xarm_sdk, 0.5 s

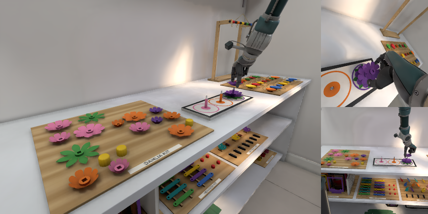R 262 -699 88, 7 0 -100, 49 -87 3, 35, tips 15 13 124, 15 82 126, 6 43 69, -10 41 61, -21 40 55. Base. Camera 100 158 261, 54 -77 -35, -82 -57 -2
arm.set_servo_cartesian([261.7, -698.7, 87.6, 178.0, -3.4, 29.4])
arm.set_gripper_position(306)
arm.move_thumb(14.5, 13.0, 124.4)
arm.move_index(15.0, 81.8, 125.8)
arm.move_middle(6.0, 43.3, 68.9)
arm.move_ring(-10.2, 40.5, 61.4)
arm.move_little(-21.3, 40.4, 55.1)
base.move(0.0, 0.0, 0.0)

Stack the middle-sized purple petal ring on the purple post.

arm.set_servo_cartesian([261.7, -697.7, 78.4, 178.3, -2.8, 29.4])
arm.set_gripper_position(178)
arm.move_thumb(14.7, 16.2, 124.3)
arm.move_index(15.2, 78.6, 125.7)
arm.move_middle(6.0, 43.3, 68.8)
arm.move_ring(-10.4, 40.8, 61.3)
arm.move_little(-20.8, 39.8, 55.3)
